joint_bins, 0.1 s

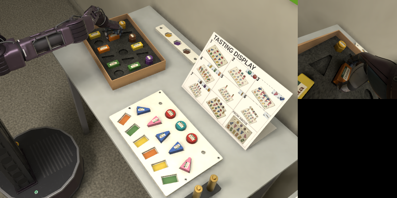R joints 88 1 -116 59 62 -55 82, 634 51 47, 0 0 -100, 100 -9 0, 53, tips 13 7 105, 20 73 106, 5 73 105, -8 34 51, -18 33 46. Torso joints 701. Base. Camera 82 -1121 1119, 34 52 -78, 83 -55 0

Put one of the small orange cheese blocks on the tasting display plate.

136 136 126 141 131 126 130 121 128 128 128 128 128 128 128 128 128 128 128 128 128 128 128 129 128 128 128
